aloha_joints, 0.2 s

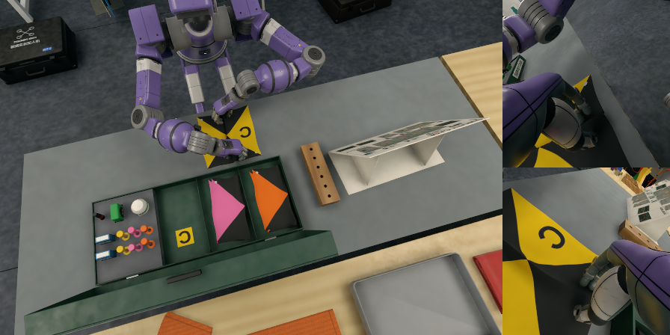R joints 102 22 -53 81 87 -83 -42, 568 -4 15, 0 1 -100, -1 100 1, 31, tips 14 23 124, 21 67 125, 4 71 126, -13 68 122. L joints 109 44 -73 130 87 -63 -8, 380 6 16, 0 -2 -100, -1 100 -2, 26, tips 15 -31 125, 21 -77 127, 4 -68 125, -13 -67 121. Torso joints 257. Base. Camera 1043 -44 1022, -37 9 -93, 28 96 -2
[1.896, 0.776, -1.281, 2.260, 1.522, -1.103, -0.139, 0.27, 0.015, -0.031, 0.125, 0.021, -0.077, 0.127, 0.004, -0.068, 0.125, -0.013, -0.067, 0.121, 1.786, 0.386, -0.922, 1.407, 1.523, -1.447, -0.730, 0.32, 0.014, 0.023, 0.124, 0.021, 0.067, 0.125, 0.004, 0.071, 0.126, -0.013, 0.068, 0.122, 0.257, 0.000, 0.000, 0.000]

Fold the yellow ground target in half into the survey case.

[1.895, 0.774, -1.291, 2.256, 1.515, -1.112, -0.141, 0.09, 0.016, -0.037, 0.124, 0.021, -0.067, 0.126, 0.004, -0.067, 0.125, -0.013, -0.068, 0.121, 1.785, 0.386, -0.927, 1.400, 1.518, -1.450, -0.731, 0.32, 0.015, 0.022, 0.124, 0.021, 0.067, 0.125, 0.004, 0.068, 0.125, -0.013, 0.068, 0.122, 0.257, 0.000, 0.000, 0.000]
